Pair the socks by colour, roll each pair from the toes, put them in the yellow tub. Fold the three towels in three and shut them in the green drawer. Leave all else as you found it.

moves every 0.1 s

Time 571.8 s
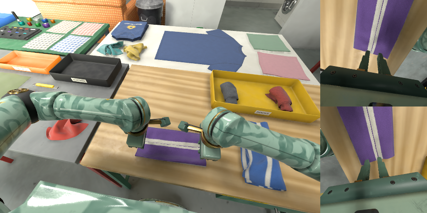C552 R538623299502599514513486598022e604582268 L485622308502599513486513402022e411570308 E510552

R500491506493500501500 L502492505494500501500
R500495503496500501500 L501496503497500500500
hold
hold
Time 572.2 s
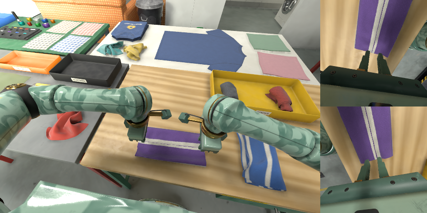C552 R538620301501600507513493599022e603579271 L485620310501600507486507401022e412568309 E510552

hold
R503503503499500500478 L502503504499500500500
R505507506498500500500 L504506510497500501500
R506510508497500500500 L505509513497500501500
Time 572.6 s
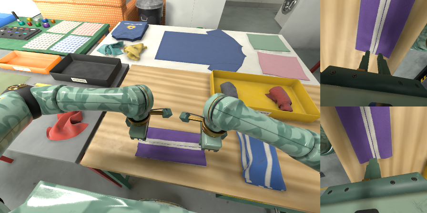C552 R539622302501600505513495599000e604580270 L486622312500600505486505401022e413569309 E510552

R507511509497500500500 L505510514497500500500
R506511508498500500500 L505511513497500500500
R505511507498500501500 L505511512498500500500
R504511505 L504511509
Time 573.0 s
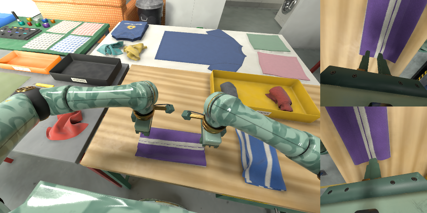C552 R542627306500600501514499599000e603582268 L488627318500600500486500401022e416571309 E510552

R502510503499500500500 L503511506
R501510502 L501511503500500500500
R500510501 L501511502
R500510500 L501511502
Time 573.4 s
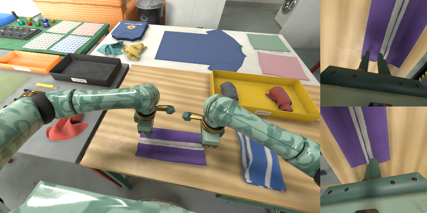C552 R543632307500600500514500599000e602585267 L489632320500600500486500401022e418574308 E510552

R501510500 L501511502
R501510500e496509494 L501511502
R500508500 L501509501
R500507500 L500506501
